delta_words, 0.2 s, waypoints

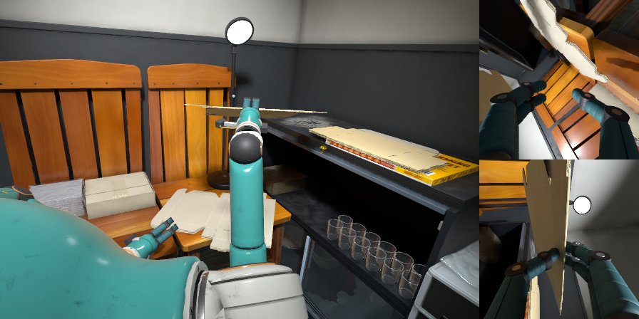R 42 152 764, 8 -17 98, -2 -99 -16, 0, tips 0 -7 143, 12 8 145, -12 8 146. L -194 490 649, 29 14 95, -74 66 13, 39, tips 0 28 145, 12 -27 146, -12 -28 146. Base. Camera 626, 2 37 93, 100 -5 0

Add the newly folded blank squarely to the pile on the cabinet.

R right 46 up 22 away 7 tipaway 1 cw 13t500516491i500486493m500486493 L right 4 up 5 away 2 tipaway 2 tipleft 8 open 1t500500500i500500500m500500500 B500500500
